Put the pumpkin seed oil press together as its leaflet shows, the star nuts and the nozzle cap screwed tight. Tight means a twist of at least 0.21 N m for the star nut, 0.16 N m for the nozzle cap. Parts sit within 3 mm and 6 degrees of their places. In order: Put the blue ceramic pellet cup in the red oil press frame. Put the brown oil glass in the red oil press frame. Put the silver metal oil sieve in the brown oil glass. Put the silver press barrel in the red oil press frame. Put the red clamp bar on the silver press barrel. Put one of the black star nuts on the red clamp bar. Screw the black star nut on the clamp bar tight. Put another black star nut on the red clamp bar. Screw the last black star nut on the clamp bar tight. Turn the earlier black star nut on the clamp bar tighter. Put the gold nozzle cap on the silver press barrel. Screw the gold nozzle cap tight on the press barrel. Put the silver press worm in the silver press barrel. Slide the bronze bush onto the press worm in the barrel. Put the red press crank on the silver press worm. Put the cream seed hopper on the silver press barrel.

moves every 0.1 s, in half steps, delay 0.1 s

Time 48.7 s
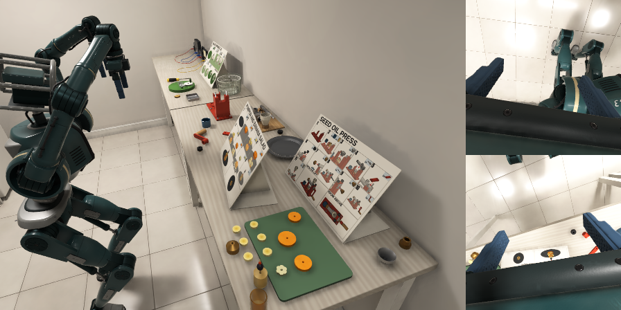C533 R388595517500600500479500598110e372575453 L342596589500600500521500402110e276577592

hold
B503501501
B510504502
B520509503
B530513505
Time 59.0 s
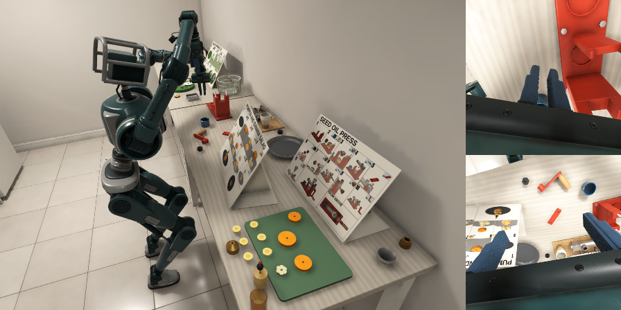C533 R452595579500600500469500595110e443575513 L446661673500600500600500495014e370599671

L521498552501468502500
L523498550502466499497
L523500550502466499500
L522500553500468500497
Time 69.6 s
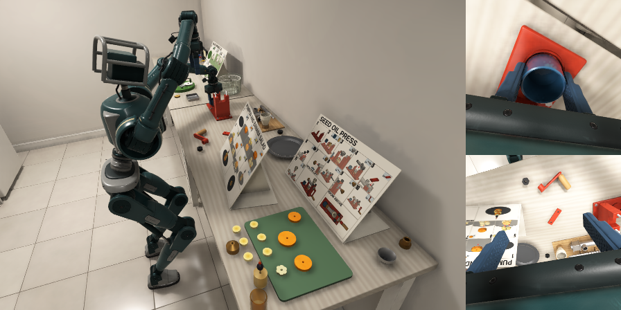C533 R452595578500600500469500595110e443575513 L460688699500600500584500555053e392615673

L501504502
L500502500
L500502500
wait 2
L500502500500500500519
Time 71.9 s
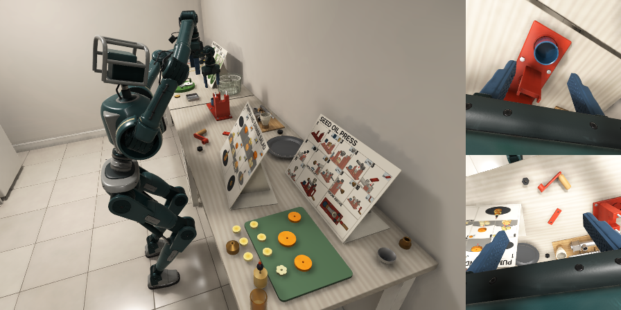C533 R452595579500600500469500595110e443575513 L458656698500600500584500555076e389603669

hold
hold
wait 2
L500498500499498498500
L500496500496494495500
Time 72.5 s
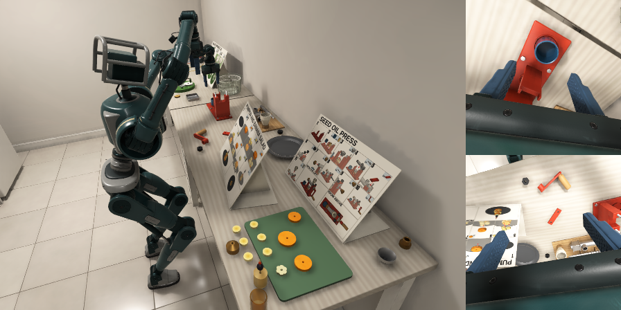C533 R452595579500600500469500595110e443575513 L458655698500600500583500555076e389602669

L500492500497490492500
L500490500496486491500
L500488500493484488500e480494503
L500486500492480486500
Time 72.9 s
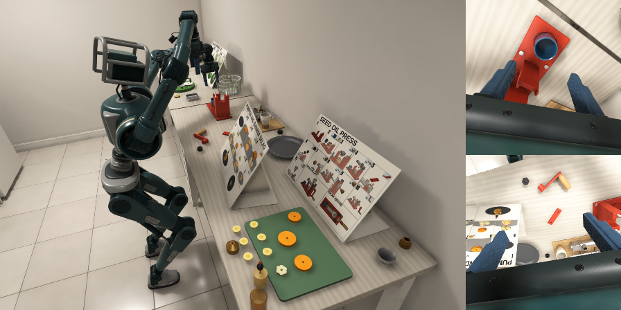C533 R452595579500600500469500595110e443575513 L458653698506600497578497562076e386602670

L500482500491476484500e474490502
L502480499487474482500
L500478497483470480500e465492503
L500476497480466477500e461488501
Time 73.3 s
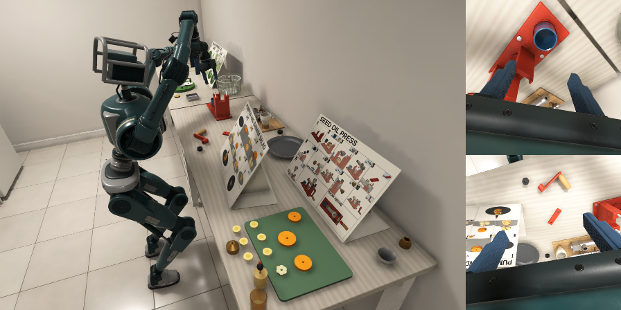C533 R452595579500600500469500595110e443575513 L458650698518598492567494574076e380601671

L500472497478464477500
L500468497472462476500e455496503
L503466498468458474500e454494502
L503464498465456473500e450500503
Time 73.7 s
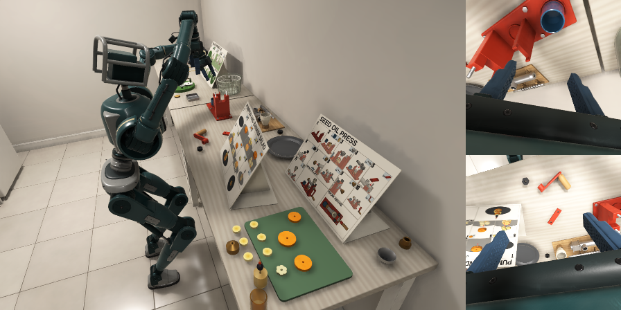C533 R452595579500600500469500595110e443575513 L459643698542589482539501592076e371599671

L500462497458454474500e448506504
L500460500453452473500e448510504
L501458502445452473500e448514504
L501456502439452471500e448520504
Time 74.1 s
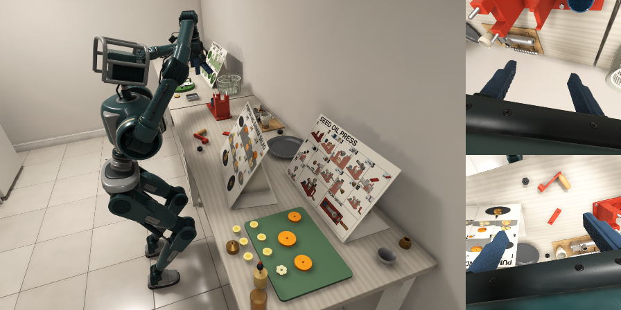C533 R452595579500600500469500595110e443575513 L459634697567570475506529596076e359600672

L501454504433454473500e450524503
L499454508425456473500e454530505
L498456511419458475500
L500460513415460476500e459538505
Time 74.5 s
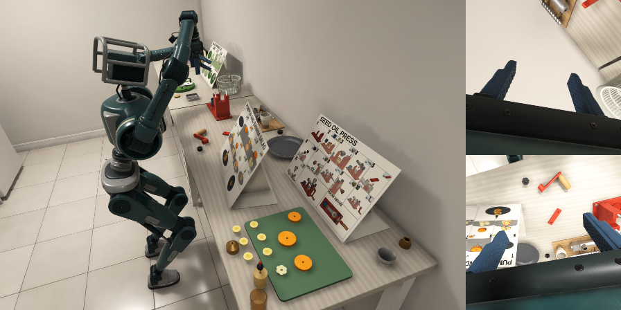C533 R452595579500600500469500595110e443575513 L459624699588538473487576564076e348605673

L501464514409464475500
L500468517403468477500
L501476522402474478500
L505482526404476479500
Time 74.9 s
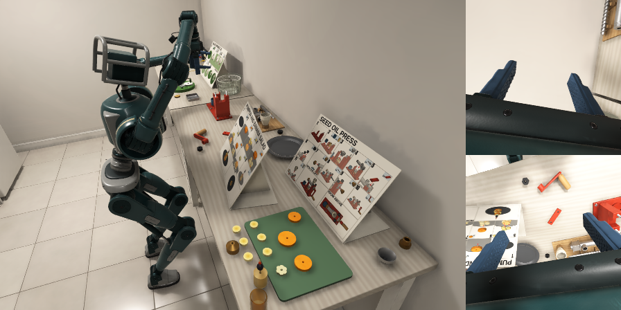C533 R452595579500600500469500595110e443575513 L459616702598505483494600495076e340614674

L509488528407478479500e492548509
L513496528412480483500
L519506526418482486500e506548511
L523516520423484490500
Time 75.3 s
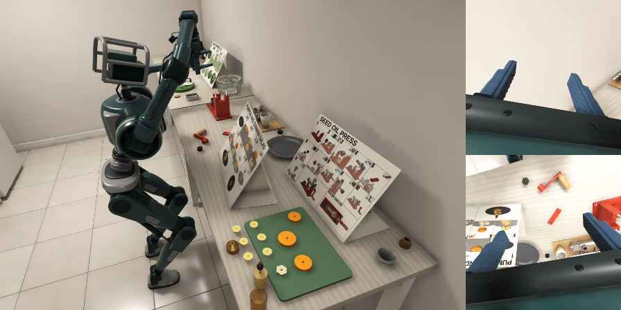C533 R452595579500600500469500595110e443575513 L461615708599485504514572432076e338624675

L530522510426486495500
L534532499431488501500
L540536483435492506500
L543540463437496512500
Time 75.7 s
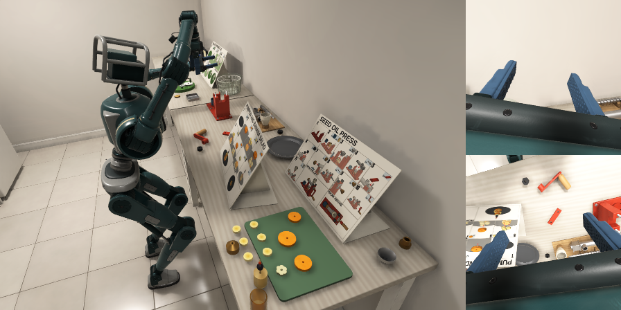C533 R452595579500600500469500595110e443575513 L467619710597489520522530407076e342633678

L544542445440500517500
L543544428444504522500e542516509
Re497504502 L538542414449508525500e540504507
L529540401455512531500
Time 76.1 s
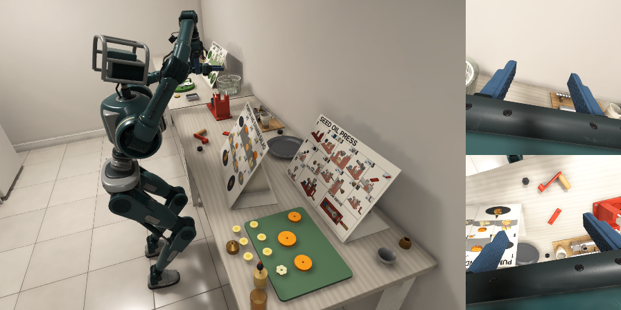C533 R452594579500600500469500595110e444574512 L478629696597514519522484404076e350638680

L524536378453516537500e548486507
Re500498500 L513528373461516539500e545476504
L498532384471516541500e540476503
Re498506504 L484528395478516541500e537476500
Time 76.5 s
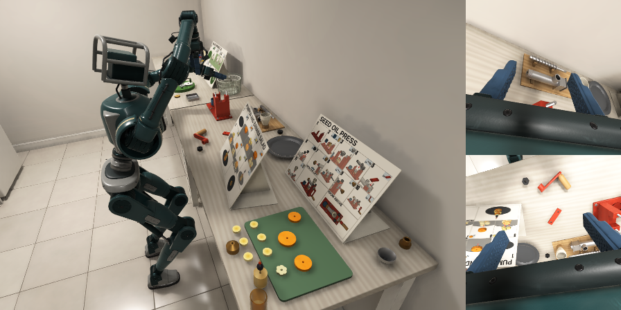C533 R452595578500600500469500595110e443574513 L481638671590543501520461410076e359636681

L472526396483516540500
L461522404488514541500e530470497
L453518413494514542500e526460495
L445516423498514541500e524460495
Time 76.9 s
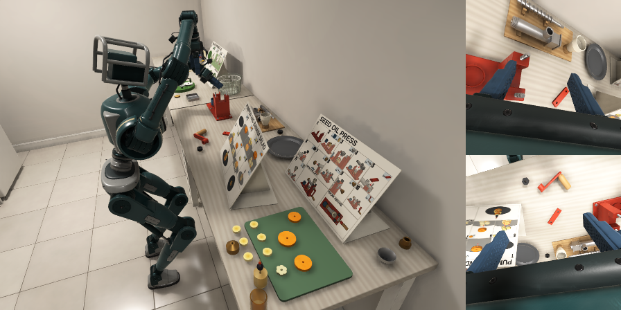C533 R452595579500600500469500595110e443575513 L474643649572568486523457413076e366630681

L439516435501512539500e520464493
L435514446504510539500e517462492
L433510457507508537500e514464492
L435506466508506534500e510464490
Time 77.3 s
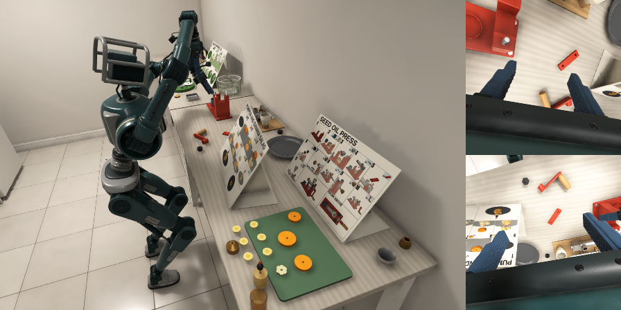C533 R452595579500600500469500595110e443575513 L460646635547587482527467410076e371622680

L436504475509506533500
L438502481511506532500e507468490
L443500487510504527500
L448496491511502524500e500470490
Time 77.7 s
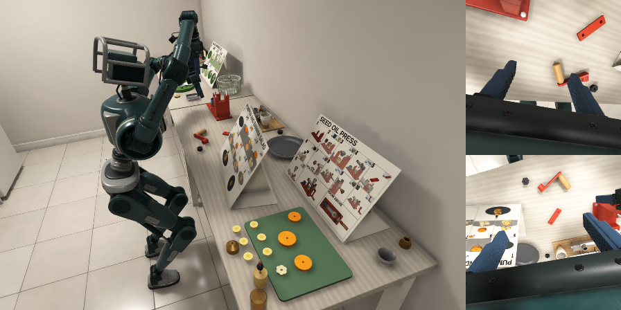C533 R452595579500600500469500595110e443575513 L448647630526596487530480407076e372614677

L454496495510502523500
L458496497510502520500e498476491
L462496499509500516500
L467494499508500514500
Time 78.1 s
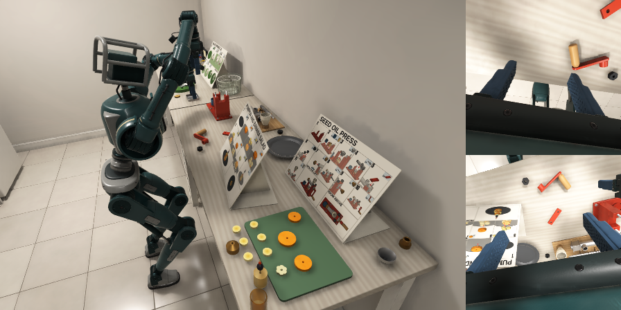C533 R452595579500600500469500595110e443575513 L436647629508600496531493405076e372609675

L476496501506500511500e501484494
L484498499503500508500
L490498500502500506500
hold
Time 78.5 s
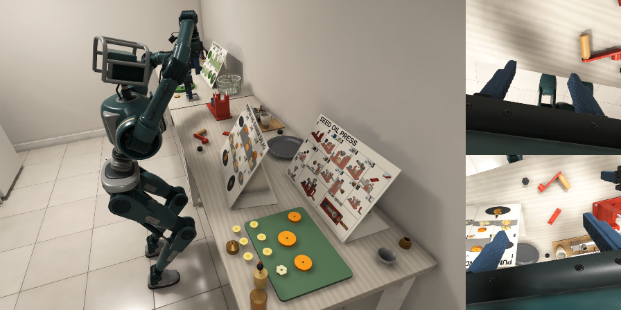C533 R452595579500600500469500595110e443575513 L431646629501600499531499405076e372606674

hold
L500500500
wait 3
B500498500
B500495500
B500493500
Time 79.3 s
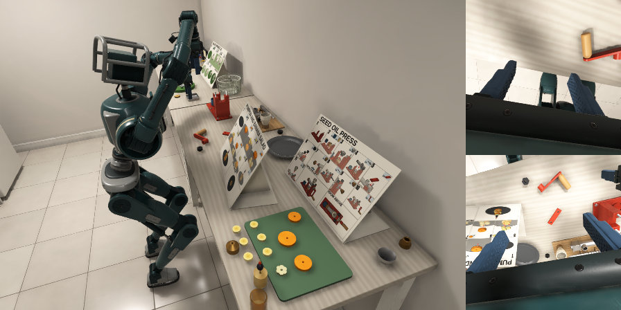C533 R452595579500600500469500595110e443575513 L431646629500600500531500405076e372605674

B500491500
B500489500
B500487500
B500485500
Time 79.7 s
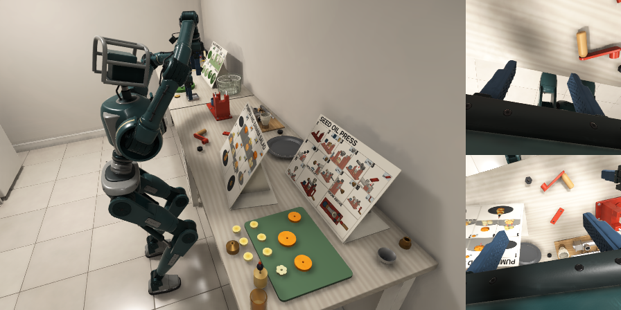C533 R454595575500600500469500595110e445575509 L432646625500600500531500405076e373606670

B500483500
B501481500
B501479500
B500477500
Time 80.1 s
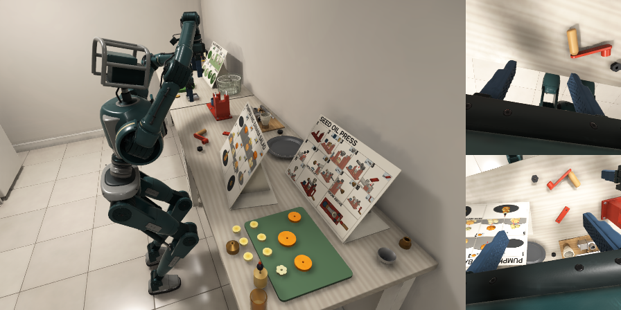C533 R456595569500600500469500595110e447575502 L434646619500600500531500405076e376606663

B500476500
B501474500
L500500500 B501472501
B501471501
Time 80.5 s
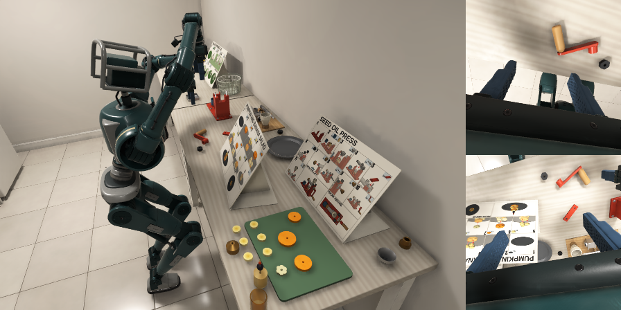C533 R459595559500600500469500595110e451575492 L437646609500600500531500405076e379606653

B500469500
B500468500
B501467500
B501465500
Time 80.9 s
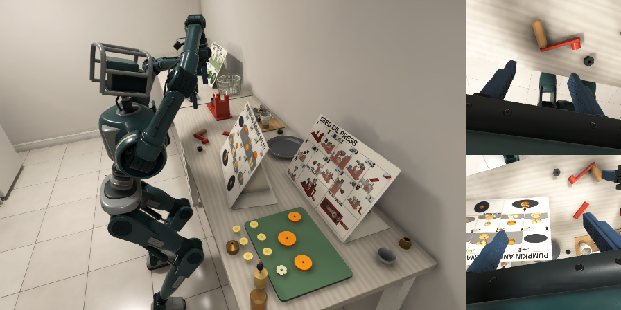C533 R464595544500600500469500595110e455575479 L442646595500600500531500405076e384605640

B501465500
B501464500
B501463500
B501462500
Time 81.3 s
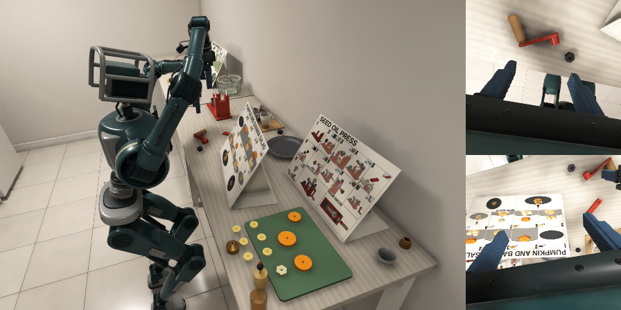C533 R469595530500600500469500595110e460575464 L447646580500600500531500405076e389605625

B501461500
B500461501
B500461501
B501460500
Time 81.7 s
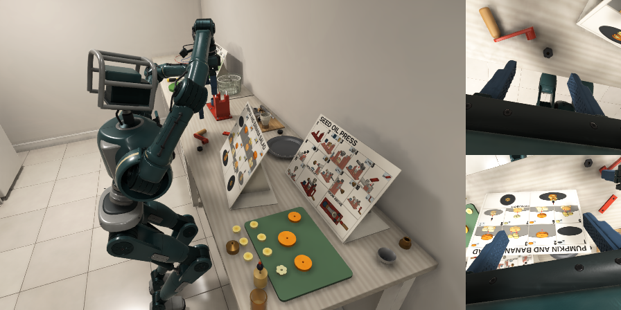C533 R475595513500600500469500595110e466575448 L453646564500600500532500405076e394606609

B501460500
B501461500
B501461500
B501462500
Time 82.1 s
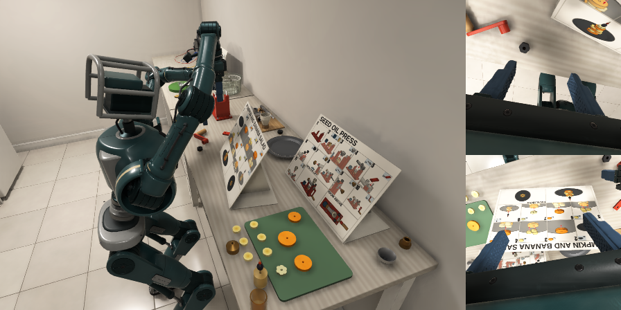C533 R481595497500600500469500595110e472575431 L459646547500600500532500405076e400605592

B501462500
B501462500
B501463500
B500464501
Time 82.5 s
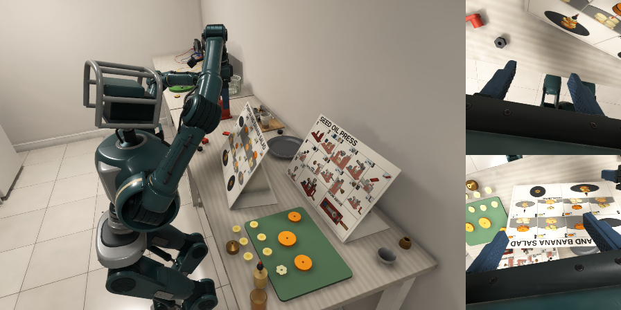C533 R487595481500600500469500595110e478575415 L465646531500600500532500405076e406605576

B500464501
B501465500
B501466500
B501468500
